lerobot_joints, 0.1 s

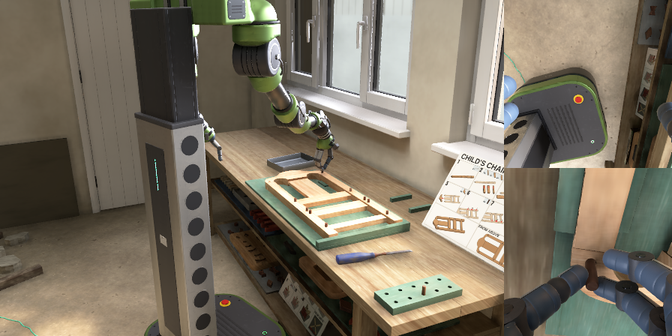R joints -27 45 35 -21 -48 -140, 693 66 62, -6 3 -100, -100 4 6, 6, tips 0 -8 145, 12 20 147, -12 10 146. L joints 58 -20 130 39 -97 111, 276 401 114, -1 0 -100, 94 -35 -1, 111, tips 0 65 146, 12 -63 147, -12 -63 147. Torso joints 601. Base. Camera -853 -1361 774, 59 74 -32, 78 -63 -3
{"right_j1.pos": -26.9, "right_j2.pos": 44.9, "right_j3.pos": 35.0, "right_j4.pos": -21.2, "right_j5.pos": -48.5, "right_j6.pos": -140.2, "right_grip.pos": 5, "right_thumb_x.pos": 0.0, "right_thumb_y.pos": -8.3, "right_thumb_z.pos": 144.8, "right_index_x.pos": 11.5, "right_index_y.pos": 20.2, "right_index_z.pos": 146.7, "right_middle_x.pos": -11.5, "right_middle_y.pos": 9.9, "right_middle_z.pos": 145.9, "left_j1.pos": 57.7, "left_j2.pos": -20.3, "left_j3.pos": 129.5, "left_j4.pos": 39.1, "left_j5.pos": -97.4, "left_j6.pos": 111.0, "left_grip.pos": 88, "left_thumb_x.pos": 0.0, "left_thumb_y.pos": 64.9, "left_thumb_z.pos": 145.6, "left_index_x.pos": 11.5, "left_index_y.pos": -63.1, "left_index_z.pos": 146.7, "left_middle_x.pos": -11.5, "left_middle_y.pos": -63.2, "left_middle_z.pos": 146.8, "t1.pos": 601.3, "forward.pos": 0.0, "left.pos": 0.0, "turn_left.pos": 0.0}

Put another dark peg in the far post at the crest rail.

{"right_j1.pos": -26.9, "right_j2.pos": 44.8, "right_j3.pos": 35.0, "right_j4.pos": -21.2, "right_j5.pos": -48.3, "right_j6.pos": -140.2, "right_grip.pos": 0, "right_thumb_x.pos": 0.0, "right_thumb_y.pos": -2.5, "right_thumb_z.pos": 142.4, "right_index_x.pos": 11.5, "right_index_y.pos": 20.5, "right_index_z.pos": 146.8, "right_middle_x.pos": -11.5, "right_middle_y.pos": 2.6, "right_middle_z.pos": 143.1, "left_j1.pos": 57.7, "left_j2.pos": -20.3, "left_j3.pos": 129.5, "left_j4.pos": 39.1, "left_j5.pos": -97.4, "left_j6.pos": 111.0, "left_grip.pos": 88, "left_thumb_x.pos": 0.0, "left_thumb_y.pos": 64.9, "left_thumb_z.pos": 145.7, "left_index_x.pos": 11.5, "left_index_y.pos": -63.3, "left_index_z.pos": 147.0, "left_middle_x.pos": -11.5, "left_middle_y.pos": -62.9, "left_middle_z.pos": 146.5, "t1.pos": 601.3, "forward.pos": 0.1, "left.pos": -0.2, "turn_left.pos": 0.0}
